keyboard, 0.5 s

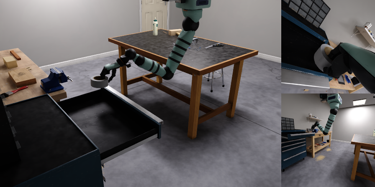R -239 636 1484, -32 94 -11, -89 -34 -31, 14, tips 15 33 124, 22 62 125, 5 62 125, -12 43 56, -28 40 51. Base. Camera 1629, -1 45 90, 100 2 0

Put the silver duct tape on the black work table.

> x13 index 0 -2 -1 B -149 11 -15.9
